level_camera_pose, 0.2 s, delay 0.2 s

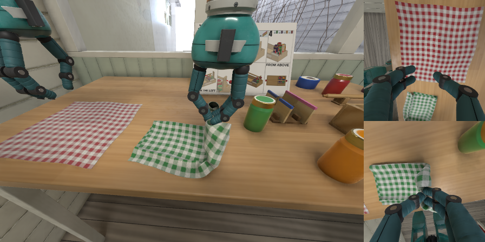R 59 126 202, 0 100 0, 97 0 -23, 0, tips 0 -7 146, 12 5 147, -12 6 147. L -267 88 251, 0 100 0, 10 0 100, 35, tips 0 26 145, 12 -26 147, -12 -25 146. Base. Head 5 35. Camera 219, 0 57 82, 100 0 0
R515532300500600500597500477000t500500500i500500500m500500500 L433522313500600500510500600035t500500500i500500500m500500500 B500500500 E500500

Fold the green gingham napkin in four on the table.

R508529302500600500597500477000t500509496i500495498m500493497 Lt500501500i500501500
